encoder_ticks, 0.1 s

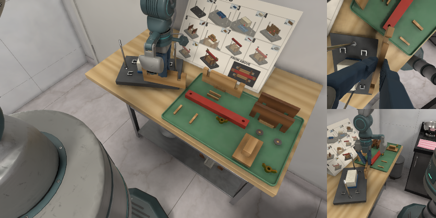R joints 4 48 111 -1 21 -101, 526 -37 912, -1 0 -100, -99 -12 1, 11. Torso joints 334. Camera 47 -293 1412, 53 29 -80, 43 -90 -5
2096,2598,3315,2042,2283,901,11,334

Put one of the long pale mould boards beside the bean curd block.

2052,2596,3321,2038,2283,909,0,334
